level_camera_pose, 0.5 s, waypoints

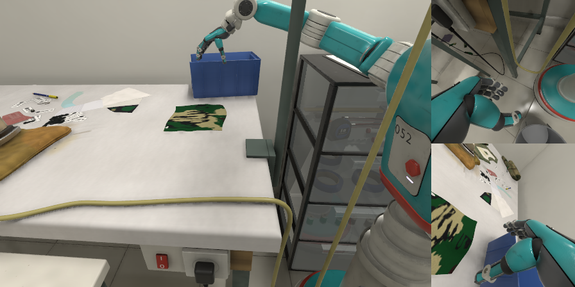R -18 135 692, -11 99 -5, -94 -9 34, 63, tips 10 -10 80, 14 71 81, 2 72 82, -9 72 79, -18 71 66. L 166 461 136, 54 83 11, 79 -45 -42, 34, tips 10 -9 82, 14 -52 83, 3 -53 83, -8 -54 80, -19 -54 72. Camera 1058, -2 52 85, 100 3 0
R496534423489599495406491534063t500500500i500500500m500500500r500500500l500500500 L542615284554583511579455458034t500500500i500500500m500500500r500500500l500500500

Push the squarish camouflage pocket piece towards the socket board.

R487547403497600494400496496063m500501500 L513598276557582505580447472034
